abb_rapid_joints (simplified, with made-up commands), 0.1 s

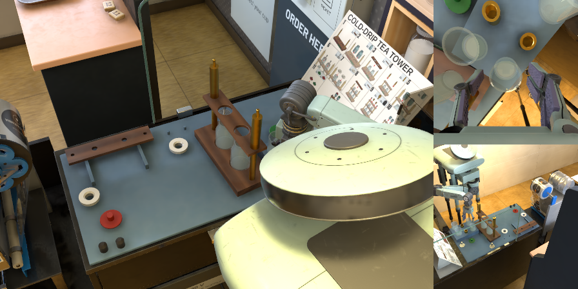R joints 109 102 -68 130 -75 98 87, 496 -249 106, 7 -12 -99, -89 -45 -1, 78. Torso joints 619. Base. Camera -127 382 1111, 57 -35 -74, -53 -85 0
MoveAbsJ [108.7,102.0,-68.4,130.1,-74.9,97.6,87.4], v10, fine, tool0;
g_MoveTo 77.7;
Set_torso [618.8];
Set_base [0.0,0.0,0.0];

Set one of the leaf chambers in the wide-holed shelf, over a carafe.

MoveAbsJ [108.8,101.9,-68.3,130.1,-74.9,97.6,86.9], v10, fine, tool0;
g_MoveTo 44.7;
Set_base [-0.2,0.1,0.0];
